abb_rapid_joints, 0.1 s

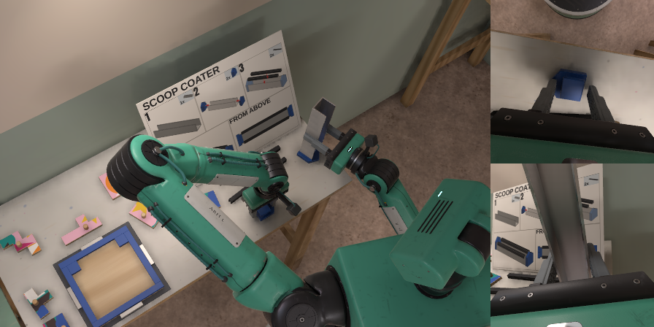R joints 5 2 -29 124 -163 37 -9, 550 35 123, 78 62 0, 62 -78 0, 44. L joints -59 142 38 132 88 -51 -76, 409 202 25, -1 -1 -100, -34 94 0, 50. Torso joints 577. Base. Camera -168 481 1498, 43 -16 -89, -23 -97 6
T_ROB_R: MoveAbsJ [4.7,1.9,-28.6,123.6,-163.2,37.2,-9.3], vmax, fine, tool0;
T_ROB_R: g_MoveTo 43.9;
T_ROB_L: MoveAbsJ [-59.5,142.0,38.2,132.2,88.2,-50.9,-76.1], vmax, fine, tool0;
T_ROB_L: g_MoveTo 50.0;
Set_torso [576.6];
Set_base [0.0,0.0,0.0];

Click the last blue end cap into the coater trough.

T_ROB_R: MoveAbsJ [4.7,1.9,-28.6,123.7,-163.3,37.2,-9.4], vmax, fine, tool0;
T_ROB_R: g_MoveTo 33.9;
T_ROB_L: MoveAbsJ [-57.4,141.5,38.7,132.8,90.5,-52.0,-77.1], vmax, fine, tool0;
T_ROB_L: g_MoveTo 54.9;
